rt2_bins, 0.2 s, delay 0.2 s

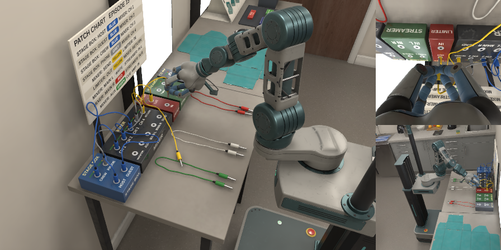R 615 -93 990, 71 -3 -70, 50 73 47, 8, tips 0 -8 158, 11 0 158, 0 19 157, -17 0 156. Base. Camera 215 845 1758, 24 -69 -68, -94 -35 2

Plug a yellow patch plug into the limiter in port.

0 128 128 124 128 128 128 255 128 128 128 128 128 128 128 128 128 128 128 128 128 128 128
